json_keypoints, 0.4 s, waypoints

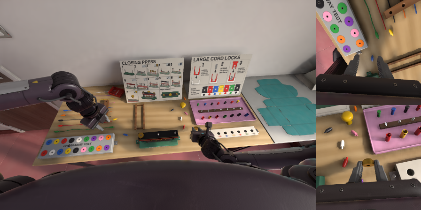R 368 -247 41, 70 -6 -71, -7 -100 1, 27. L 366 273 157, 0 0 -100, 90 -43 0, 42. Base. Head -2 56. Camera 125 -2 690, 55 -2 -83, -3 -100 0
{"right": {"points": [284.3, -240.8, 126.2, 369.8, -223.8, 40.4, 366.4, -271.0, 40.7]}, "left": {"points": [366.1, 273.2, 276.9, 394.0, 259.5, 156.9, 337.7, 286.1, 156.9]}, "base": [0.0, 0.0, 0.000], "head": [-0.028, 0.981]}

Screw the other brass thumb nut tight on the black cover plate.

{"right": {"points": [299.0, -244.2, 163.2, 370.1, -235.9, 66.3, 369.8, -255.9, 66.4]}, "left": {"points": [366.0, 273.4, 277.0, 394.0, 259.5, 157.0, 337.6, 286.2, 157.0]}, "base": [0.0, -0.1, 0.000], "head": [-0.030, 0.981]}
